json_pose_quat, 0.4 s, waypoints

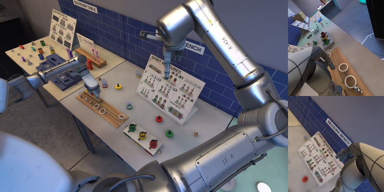R 600 -206 500, 0 0 -100, 100 0 0, 104, tips 9 -10 133, 25 112 135, 7 113 135, -11 113 131. L 664 268 100, 0 -1 -100, 36 93 0, 29, tips 15 -19 122, 16 -82 123, 7 -47 80, -11 -44 72. Base. Camera 56 -300 892, 66 24 -72, 35 -94 1
{"right": {"position": [0.600, -0.206, 0.500], "rotation": [0.000, -0.707, -0.707, 0.001], "gripper": 0.104, "thumb": [0.009, -0.010, 0.133], "index": [0.025, 0.112, 0.135], "middle": [0.007, 0.113, 0.135], "ring": [-0.011, 0.113, 0.131]}, "left": {"position": [0.664, 0.268, 0.100], "rotation": [0.003, 0.186, 0.983, -0.003], "gripper": 0.029, "thumb": [0.015, -0.019, 0.122], "index": [0.016, -0.082, 0.123], "middle": [0.007, -0.047, 0.080], "ring": [-0.011, -0.044, 0.072]}, "base": [0.000, 0.000, 0.000]}

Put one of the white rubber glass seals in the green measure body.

{"left": {"position": [0.656, 0.261, 0.091], "rotation": [-0.001, 0.332, 0.943, 0.001], "index": [0.017, -0.082, 0.123], "ring": [-0.010, -0.043, 0.072]}}
